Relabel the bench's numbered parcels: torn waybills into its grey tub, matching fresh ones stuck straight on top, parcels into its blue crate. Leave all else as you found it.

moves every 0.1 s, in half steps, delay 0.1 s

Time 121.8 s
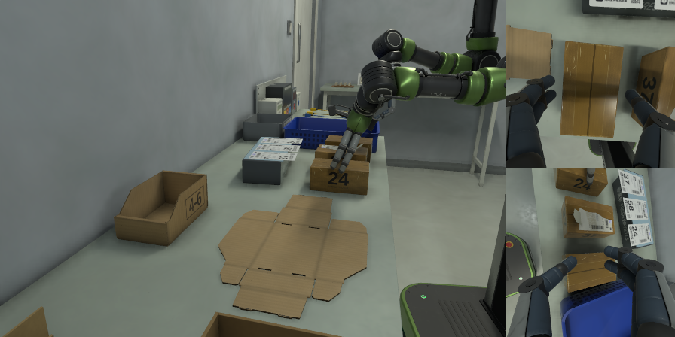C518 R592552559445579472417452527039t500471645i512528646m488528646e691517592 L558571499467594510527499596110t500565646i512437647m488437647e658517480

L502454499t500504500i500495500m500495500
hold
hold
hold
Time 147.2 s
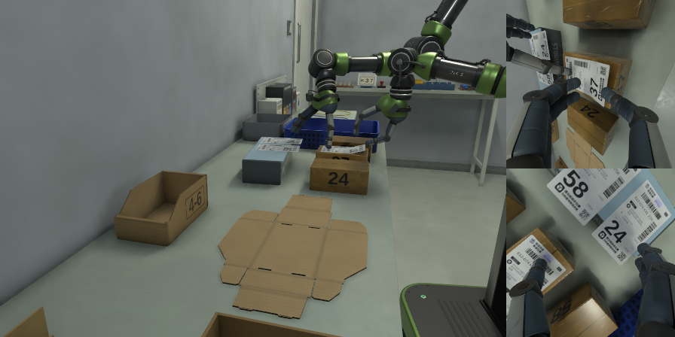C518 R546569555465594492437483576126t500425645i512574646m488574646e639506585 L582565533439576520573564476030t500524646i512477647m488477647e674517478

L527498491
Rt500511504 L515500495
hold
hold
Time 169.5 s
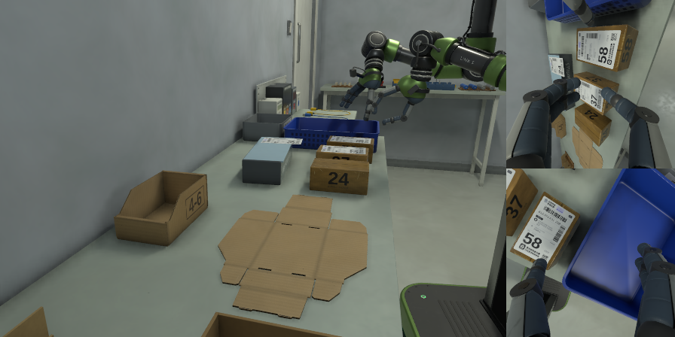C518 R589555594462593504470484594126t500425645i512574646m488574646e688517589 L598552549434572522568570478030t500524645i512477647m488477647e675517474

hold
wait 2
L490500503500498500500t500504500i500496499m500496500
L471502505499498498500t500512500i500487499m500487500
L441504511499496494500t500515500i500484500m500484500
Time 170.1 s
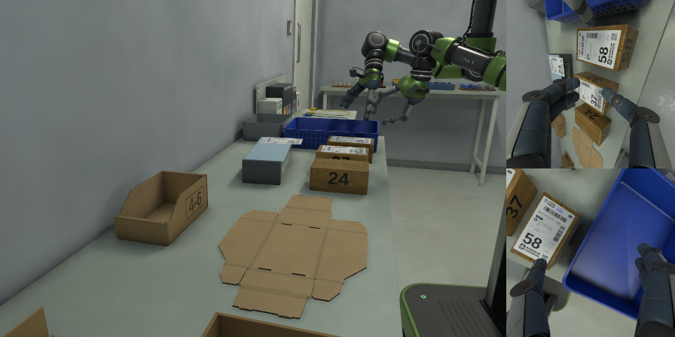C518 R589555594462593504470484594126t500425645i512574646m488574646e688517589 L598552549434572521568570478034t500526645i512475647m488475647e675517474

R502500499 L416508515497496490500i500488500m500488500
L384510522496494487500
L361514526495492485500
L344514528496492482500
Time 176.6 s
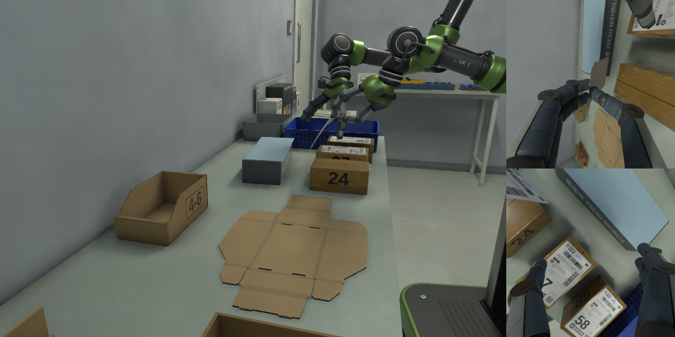C518 R550558541463593497440479577126t500425645i512574646m488574646e644508580 L556544504420556522554583486000t500505644i512494646m488494646e674517480

R469500455501490502500 L509500487500500500500
R484498477 L504498498
hold
hold
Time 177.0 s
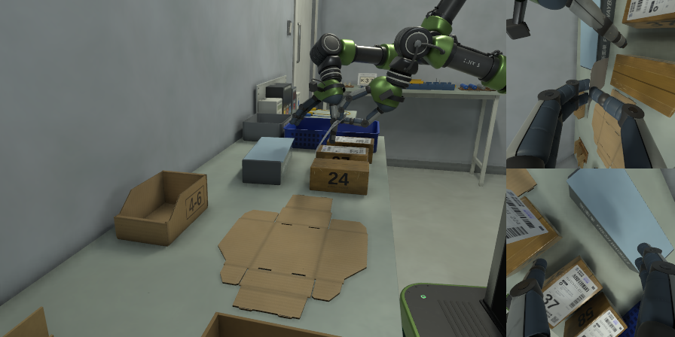C518 R543559532463593495435478573126t500425645i512574646m488574646e635502575 L558545499420556523554583485000t500505644i512494646m488494646e677517480

hold
hold
hold
hold
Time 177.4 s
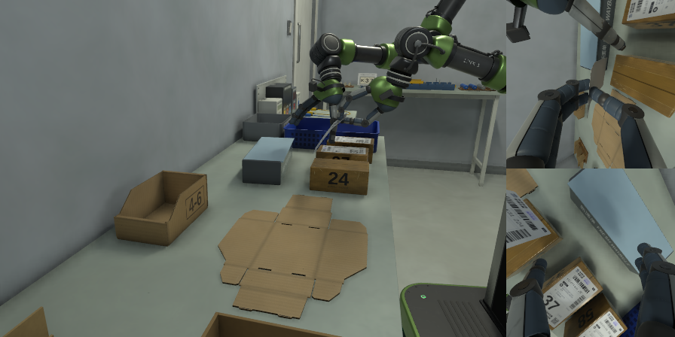C518 R543559531463593495435478573126t500425645i512574646m488574646e634502574 L558545499420556522554583485000t500505644i512494646m488494646e677517480

R502500504
hold
hold
hold
L502516504
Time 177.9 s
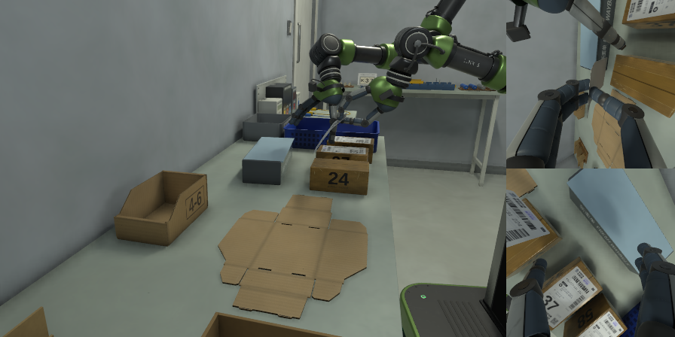C518 R543559532463593495435478573126t500425645i512574646m488574646e634502574 L558545499420556522554583485000t500505644i512494646m488494646e677517480

L502536504499500498500
L510550502497500495500
L517552498495500489500
L529552495494500483500
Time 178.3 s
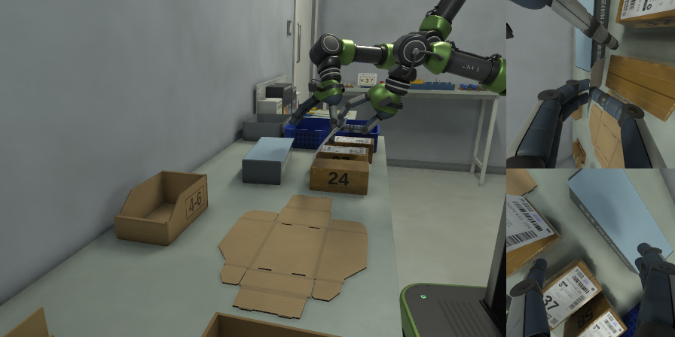C518 R543559532463593495435478573126t500425645i512574646m488574646e634502575 L558550500421557522555582485000t500505644i512494646m488494646e678517480

L536550491493500477500
L538548490494500474500
L534544492493500477500t500479488i500521488
L528542493494500478500
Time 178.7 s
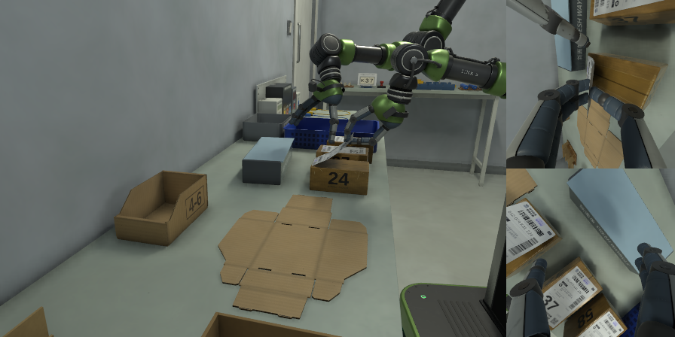C518 R543559532463593495435478573126t500425645i512574646m488574646e635502574 L564559498429568520565574482000t500505644i512494646m488494646e678517480

L522538496496500482500
L514534497496500487500
L511528499496500488500
L506518499
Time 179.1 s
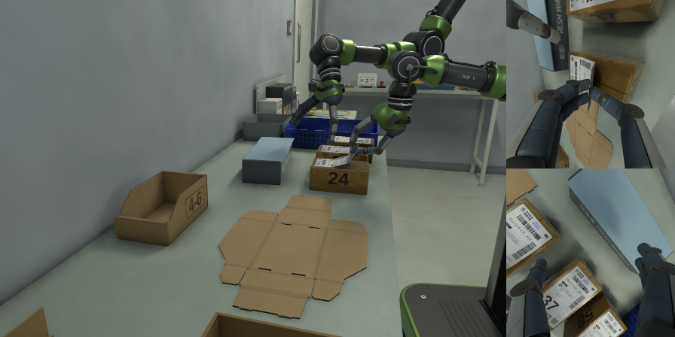C518 R543559532463593495435478573126t500425645i512574646m488574646e634502575 L567566497436575518572566480000t500505644i512494646m488494646e676517480

hold
L503502501
hold
hold
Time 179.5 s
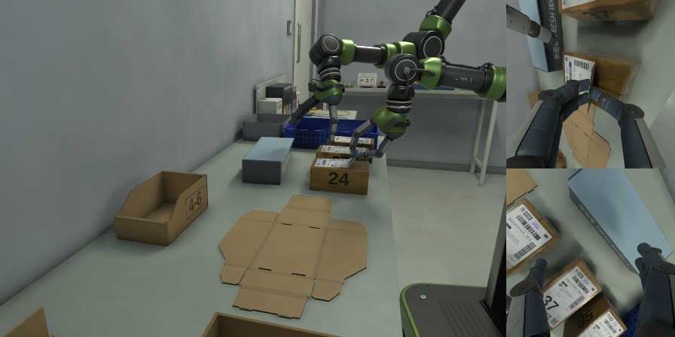C518 R543559532463593495435478573126t500425645i512574646m488574646e635502574 L568568497438577517574564479000t500505644i512494646m488494646e675517480

R487504469 Lt500489495i500511495m500511495
R471512436 Lt500500499i500501500m500501500
R463526416 L503502501t500501500i500499500m500499500
R467540420 L500506500t500502500i500497500m500497500
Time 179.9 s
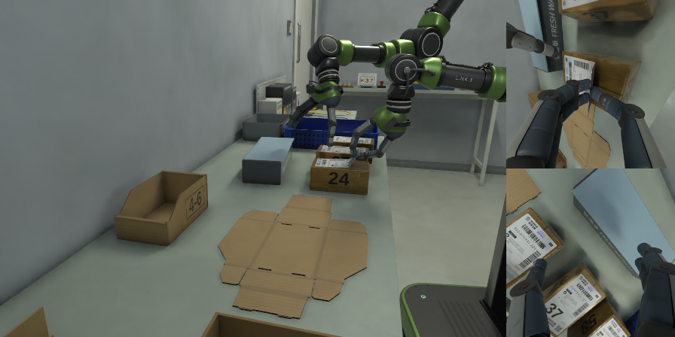C518 R540560526463593495435478573126t500425645i512574646m488574646e632500572 L568568497438577517574564479000t500507644i512493646m488494646e675517480

R480554445498500501500 L496500502t500503500i500496500m500496500
R493560472 L493488504t500509500i500492500m500491500
R502546495 L489480505t500518501i500487500m500486500
L489478505t500519500i500488500
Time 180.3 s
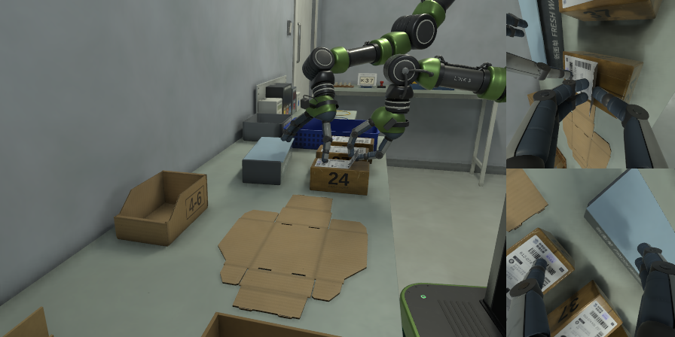C518 R536569516463593494435479573126t500423645i512574646m488574646e623491565 L567568497438577517574564479009t500514645i512488646m488488646e675517480

L497484504t500515500i500492501m500492500
Rt500502501 L506490499t500509500
Rt500503501 L513494498t500503500
Lt500499500i500499500
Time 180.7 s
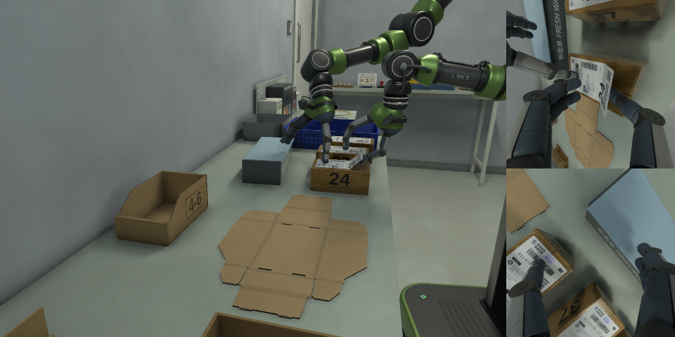C518 R536569517465593491435482574126t500422644i512574646m488574646e621489565 L566566498438576517574564479037t500532645i512478647m488478646e673517480

Rt500505502 Lt500497500
L508496498t500496500
Rt500506503 L506496499t500495499
Rt500507503 L506496499t500495499
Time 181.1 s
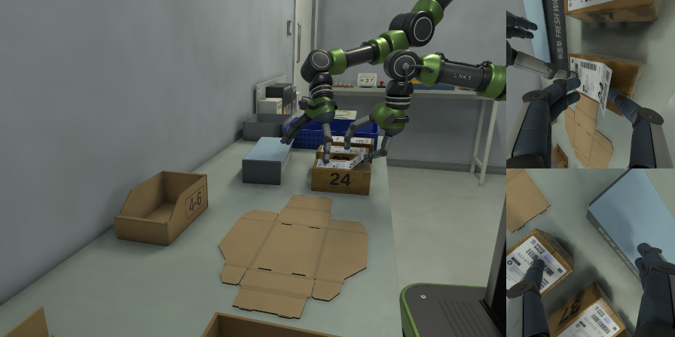C518 R536569516465593491435482574126t500422644i512574646m488574646e621489565 L567566498438576517573565479035t500530646i512477647m488477646e674517480

Lt500495499
Rt500508503 Lt500495499
Rt500508503 L506496499t500495499
Rt500509504
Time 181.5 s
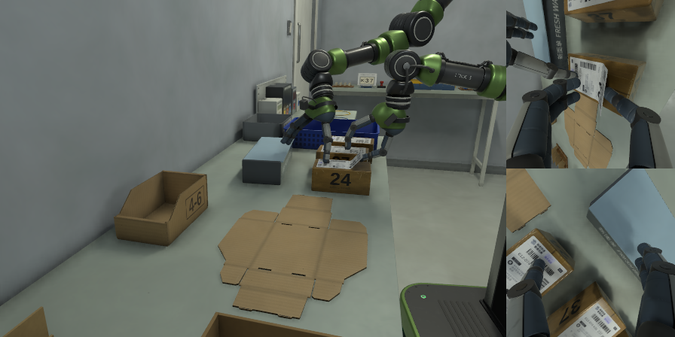C518 R536569516465593491435483574126t500422644i512574646m488574646e621489565 L567566497438576517573565479032t500526645i512477647m488477646e675517480

hold
Rt500510504 Lt500497499
Rt500510504 L504496500
Lt500497500
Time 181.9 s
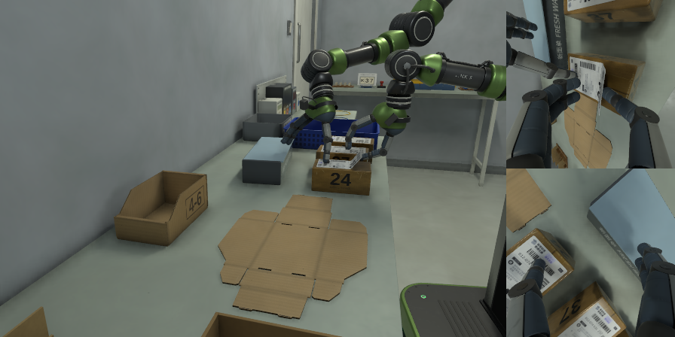C518 R536569516465593491434483574126t500423645i512574646m488574646e621489565 L568566497438576517574565479030t500524645i512477647m488477646e675517480

Rt500510504 L506496499
Rt500511504
hold
Rt500511505
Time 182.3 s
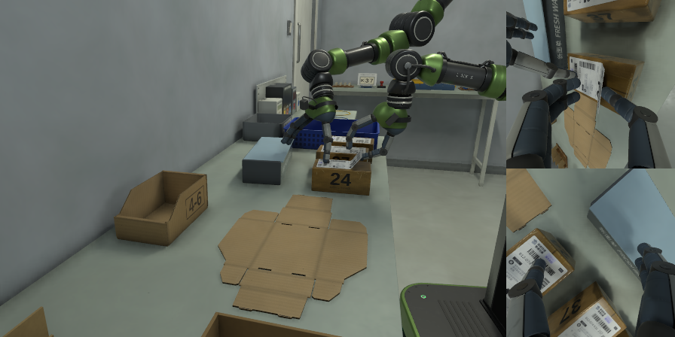C518 R536569516465593491434483574126t500424645i512574646m488574646e621489565 L568565497438576517574564479029t500523646i512477647m488477646e675517480

Rt500511505 L504496500t500499499
hold
Rt500512504
L506496499
L514496497t500499499
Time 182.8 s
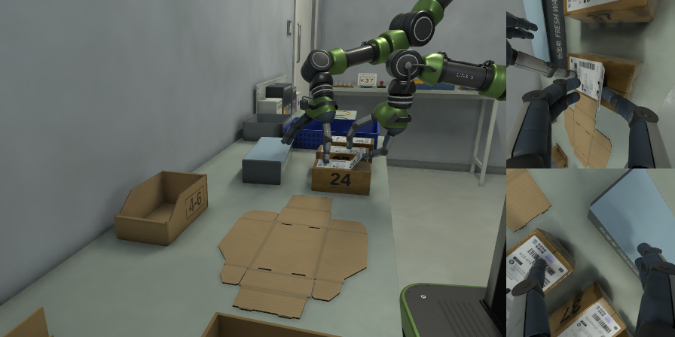C518 R536569516465593491434483574126t500424645i512574646m488574646e621489565 L568565497438576517574564479029t500524646i512477647m488477646e675517480

L522498494
Rt500512504 L530500492t500501500
L534500492
L538498490
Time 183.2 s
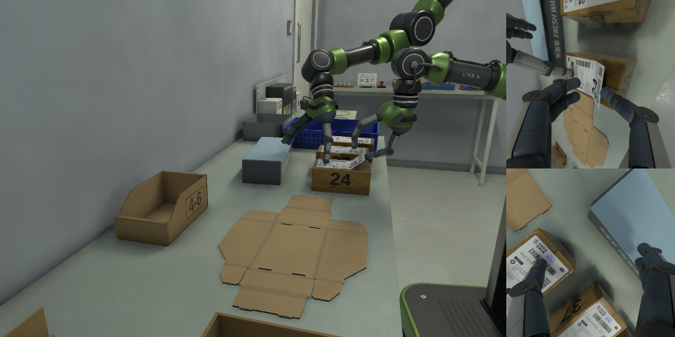C518 R536569516465593491434483574126t500425645i512574646m488574646e621489565 L572565496438577517574564479029t500523645i512477647m488477646e678517480

L538496490
L528498493
hold
hold
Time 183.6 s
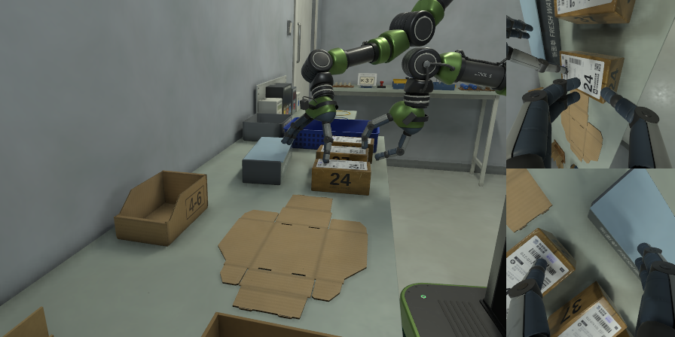C518 R536569516465593491435483574126t500425645i512574646m488574646e621489565 L578565494438576517574564479029t500523645i512477647m488477646e684516479

hold
Rt500512504
hold
R501502506t500512505 L504492498501498502500
R501480506 L508478489502498504500
R523468497 L512466483503496505500
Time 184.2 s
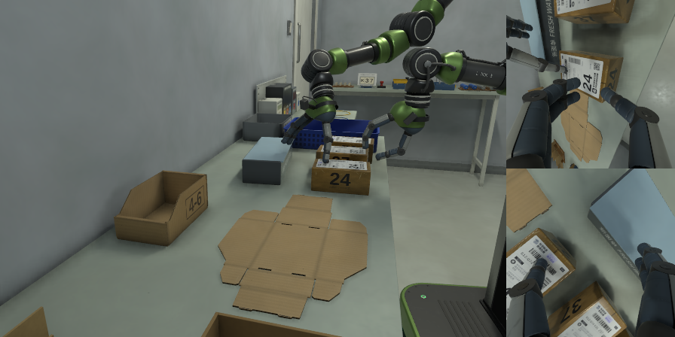C518 R536569516465593491435483574126t500427646i512574646m488574646e621489565 L578564494438576517574565480029t500523645i512477647m488477646e685516479

R565472482506496504500t500506502 L514458480501496506500
R583494475t500493497 L515458477501496506500
R565524482t500490496 L512460474501498506500
R530536494501498502500t500491496 L505468469501498506500
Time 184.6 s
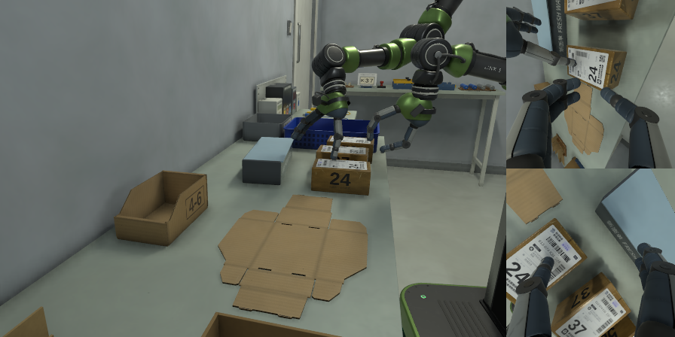C518 R545566513464593493434479572125t500432648i512574646m488574646e630497566 L580558491435574517572567482029t500523645i512477647m488477646e689515480

Rt500495498 L496478464
R501508502 L491484460500500504500
R503486501t500498499 L489486459
R527474496t500498499 L492486461
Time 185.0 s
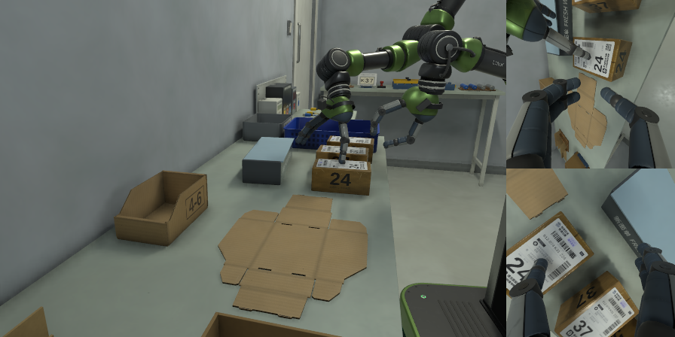C518 R547569513464593492433481572126t500426646i512574646m488574646e632498566 L579554484433572517570569482029t500523645i512477647m488477646e689515481

R565472483 L495486467501500502500
R581494483t500500501 L500490478
R561524488
R528536497t500501500
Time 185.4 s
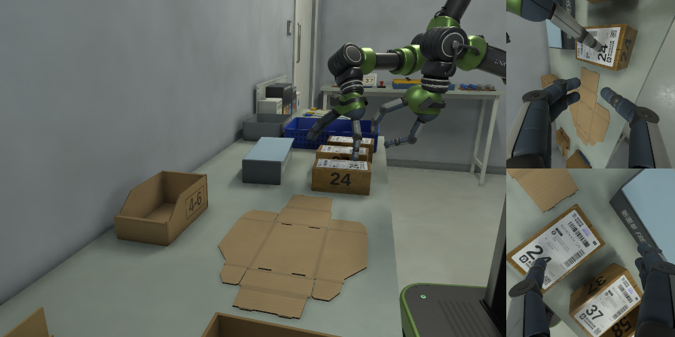C518 R556566510463593493433479571126t500424645i512574646m488574646e640503567 L578552479432571517569570483029t500523645i512477647m488477646e688516483

R507530501t500501500
R501502502
R501476502 L498500501
R504448507
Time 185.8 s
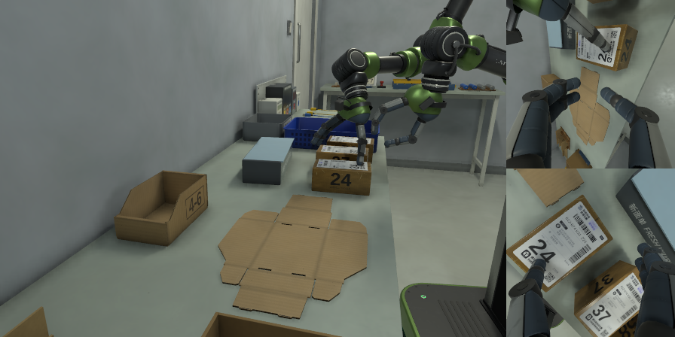C518 R558569510464593492433480572126t500424645i512574646m488574646e641504568 L578552479432571517569570483029t500523645i512477647m488477646e687516483

R507424519
R511424537
R517434556
R514454556
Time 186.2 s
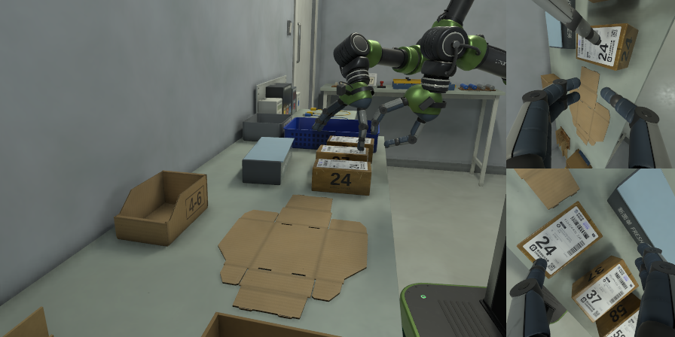C518 R559558513463593493433479571126t500425645i512574646m488574646e644506569 L578552479432571517569570483029t500523645i512477647m488477646e688516483

R510474538
hold
hold
hold
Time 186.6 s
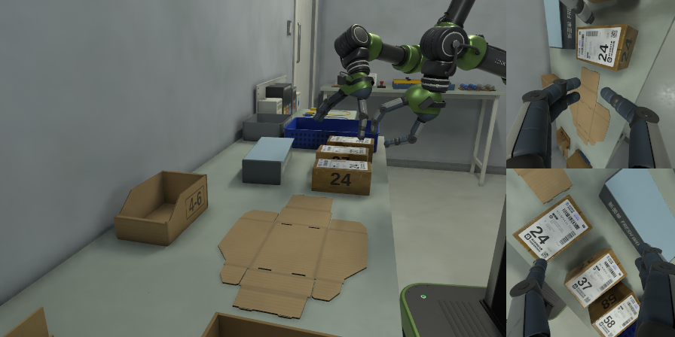C518 R560553520463593493433479571126t500425645i512574646m488574646e646508573 L578552479432571517569570483029t500523645i512477647m488477646e687516483

hold
R503502496498506501500t500504500i500495500m500495500 L503498487
R503504492496514500500t500505500i500494500 L499498471
R505510482494526501500t500505500i500494500m500495500 L494498443
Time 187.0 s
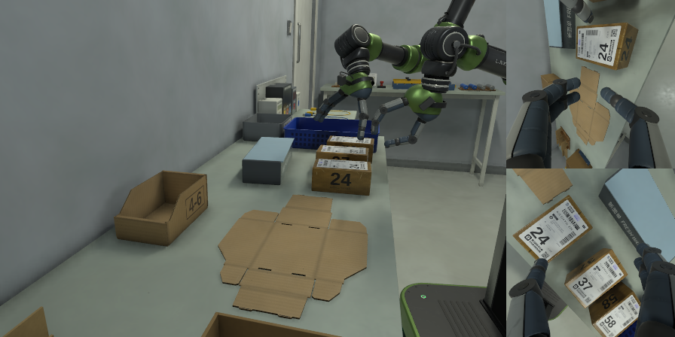C518 R560554519463593494435479573126t500427646i512571647m488571647e646508573 L578552478432571517569570483029t500523645i512477647m488477646e687516483

R505514473491538500500t500502501i500498501 L492500419
R506520462488550499500t500509502i500493502m500492502 L490500402
R507524452486560498500t500502501i500497501m500498501 L491498400
R507526447486566498500t500507501i500494501m500495501 L492498417
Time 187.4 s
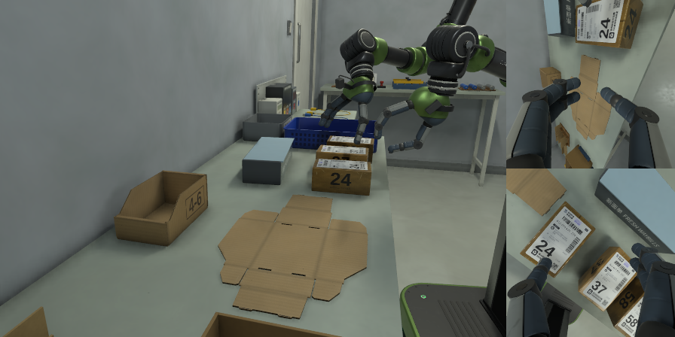C518 R560556514463593497453484587114t500434647i512565648m488565647e648509572 L576552464432571518569570483029t500523645i512477647m488477646e683516485

R508528445484570499500t500497498i500503499m500503499 L494498438498498501500
R507528447484570499500 L498498465
R508528449482568500500
R507522454485562501500
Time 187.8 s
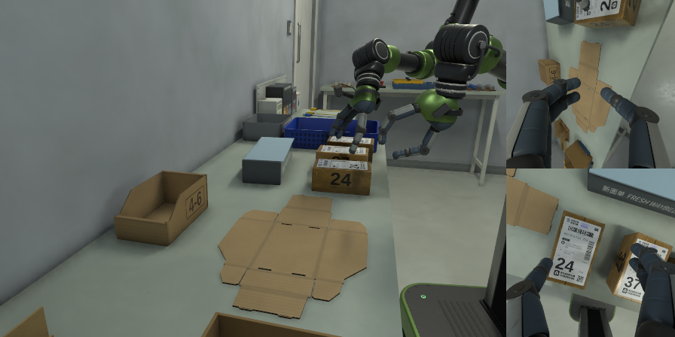C518 R561562505465593504491492599116t500433646i512566647m488566647e651509569 L575552454432571517569570483029t500523645i512477647m488477646e677517484

R507520461487552502500
R506514471491540500500
R505510479494528501500
R504504489496516500500
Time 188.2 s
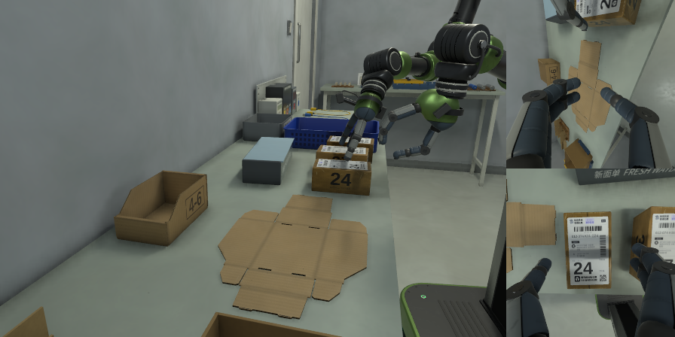C518 R562565498467594508521499598118t500432645i512567647m488567647e652508565 L575552454432571517569570483029t500523645i512477647m488477646e677517484

hold
hold
hold
R494526505t500505500i500497500m500496500
R486554507500498500500i500496500
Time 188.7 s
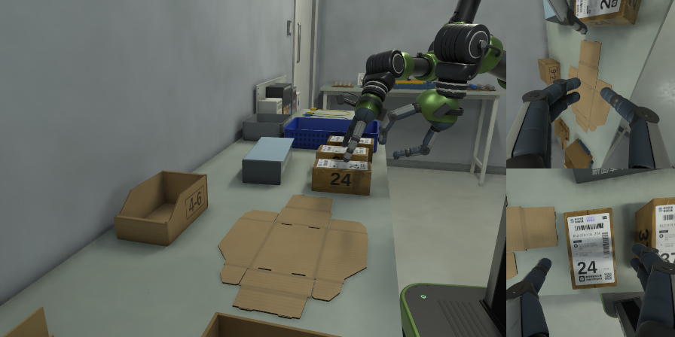C518 R562565497467594509526500597118t500432645i512567647m488567647e652508565 L575552454432571517569570483029t500523645i512477647m488477646e677517484

R486568507t500505500i500496500m500496500
R489562505t500505500i500496500m500496500
R496554504t500505500i500496500m500496500
R500548504t500505500i500496500m500496500
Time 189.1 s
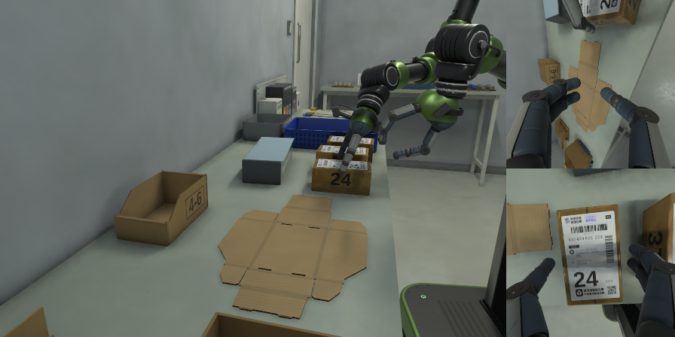C518 R559575498467594509525500597107t500438645i512562647m488562647e649507563 L575552454432571517569570483029t500523645i512477647m488477646e677517484

R500532504t500505500i500496500m500496500
R501516502t500505500i500496500m500496500
Rt500505500i500496500m500496500
Rt500505500i500496500m500496500
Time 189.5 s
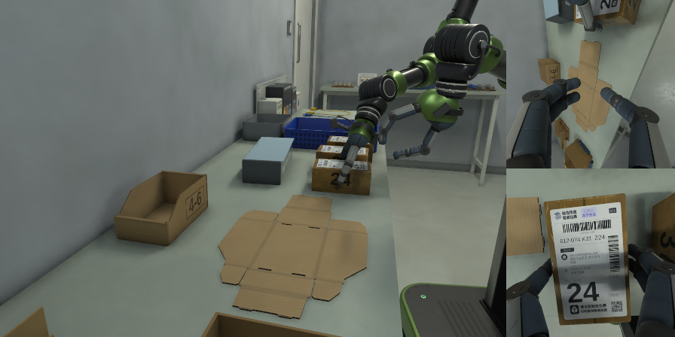C518 R559582498467594509525500597096t500444645i512557647m488557647e647506562 L575552454432571517569570483029t500523645i512477647m488477646e677517484

Rt500505500i500496500m500496500
Rt500501500i500496500m500496500
Ri500496500m500496500
Rt500503500i500499500m500499500
Rt500509500i500497500m500496500
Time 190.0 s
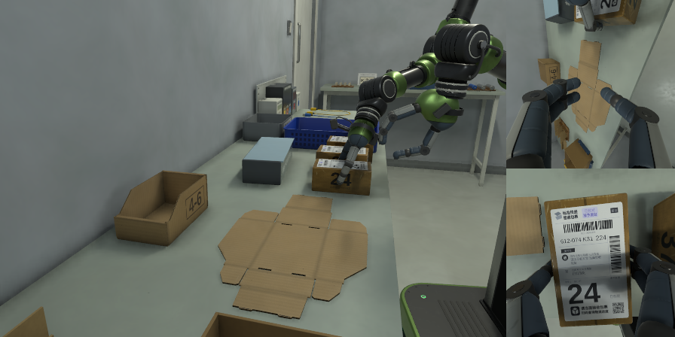C518 R559582498467594508525500597088t500448645i512553647m488552647e647506562 L575552454432571517569570483029t500523645i512477647m488477646e677517484

Rt500514500i500494500m500493500
Ri500492500m500492500
R503496501t500513500i500489501m500489501
R504486503i500489500m500489500
R503470501
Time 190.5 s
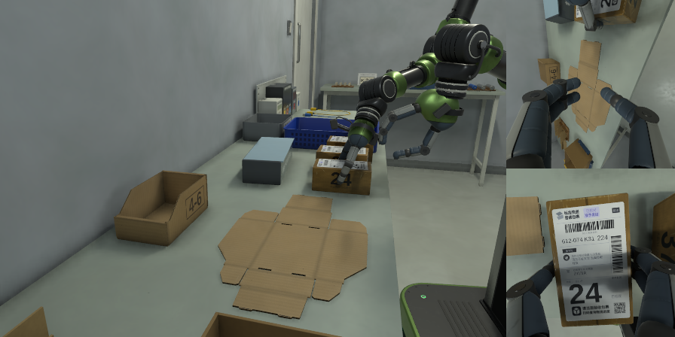C518 R559582498467594508525500597084t500451645i512552647m488552647e647506562 L575552454432571517569570483029t500523645i512477647m488477646e677517484

R501440502
R501414502
R503396501
R504394503
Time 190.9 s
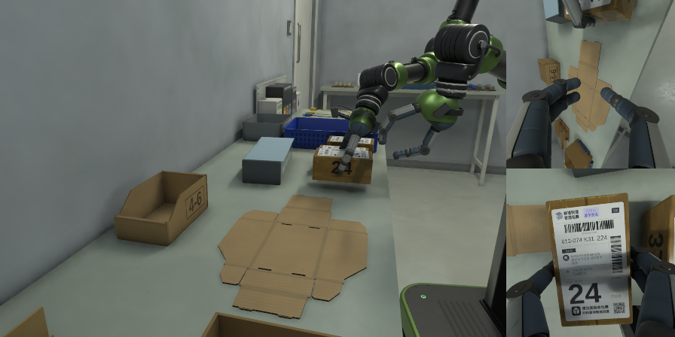C518 R559572498467594508525500597083t500451645i512552647m488552647e649507564 L575552454432571517569570483029t500523645i512477647m488477646e677517484

R503406501
R501424502
R501452502
R501474502
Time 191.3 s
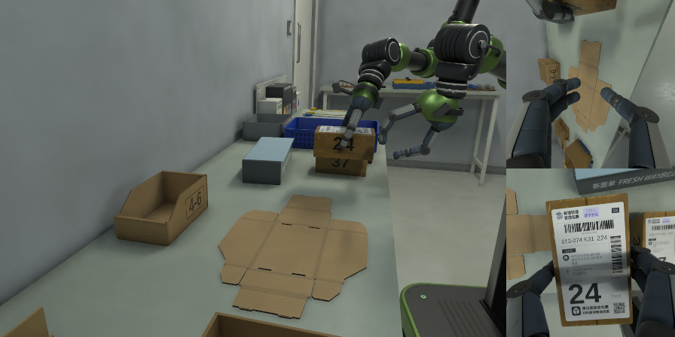C518 R559557498467594508525500597083t500451645i512552647m488552647e650507564 L575552454432571517569570483029t500523645i512477647m488477646e677517484

hold
R503496501
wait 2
R505498515
R506498535
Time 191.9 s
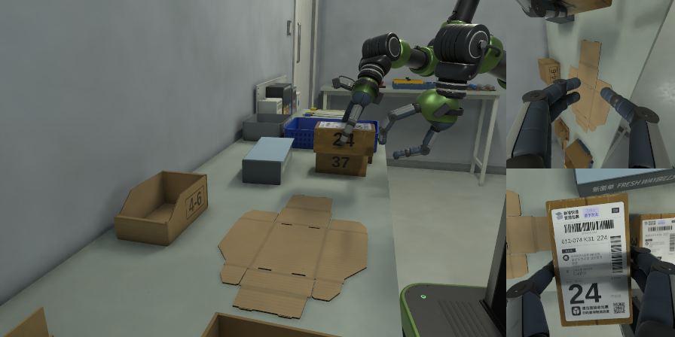C518 R559555498467594508525500597083t500451645i512552647m488552647e650507564 L575552454432571517569570483029t500523645i512477647m488477646e677517484

R511498568
R514496596
R520496631500502500500
R524494653
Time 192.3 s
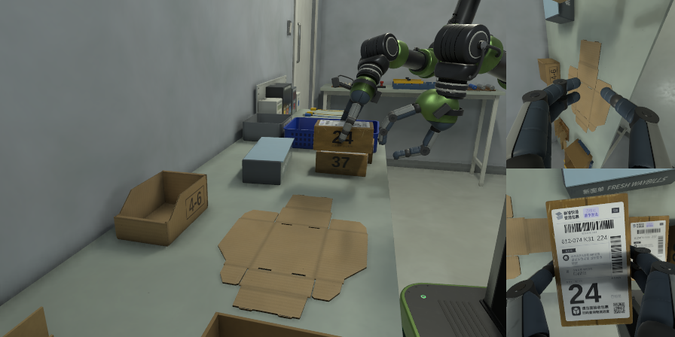C518 R560555507467594508525500597083t500451645i512552647m488552646e654510570 L575552454432571517569570483029t500523645i512477647m488477646e677517484

R526494670500502500500
R526492675
R525492677500502500500
R525492677
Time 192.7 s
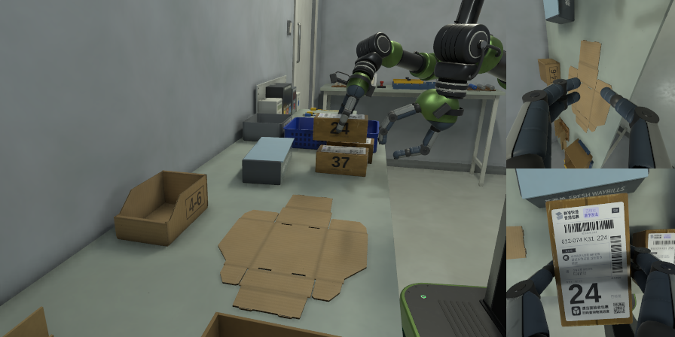C518 R564555534467594508526501597083t500451645i512552647m488552646e665515582 L575552454432571517569570483029t500523645i512477647m488477646e677517484

R526492679
R528494678503504501500
R528494678
R528496678
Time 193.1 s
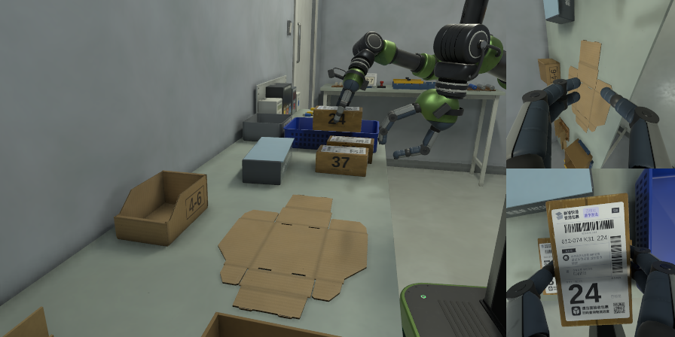C518 R568554564467594508526501597083t500451645i512552647m488552646e675517589 L575552454432571517569570483029t500523645i512477647m488477646e677517484

R525498677
R522502672502502499500
R521510657
R519522633
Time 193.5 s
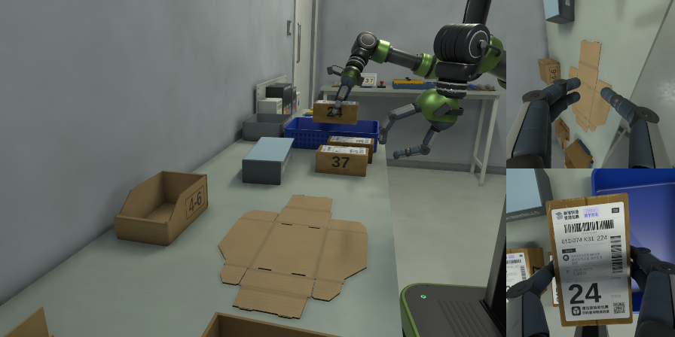C518 R572553594466594509527501596083t500451645i512552647m488552646e679517591 L575552454432571517569570483029t500523645i512477647m488477646e677517484

R514544591502502499500
R507566550
R504584518
R503590505
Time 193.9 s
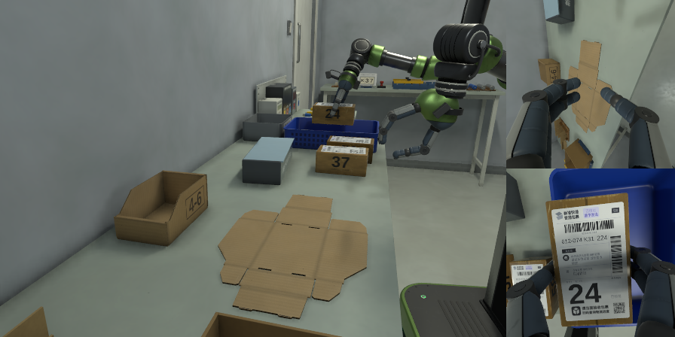C518 R574560612467594509528501596083t500451645i512552647m488552646e678517593 L575552454432571517569570483029t500523645i512477647m488477646e677517484

R503586501
R502576499
R502556499
R504538498
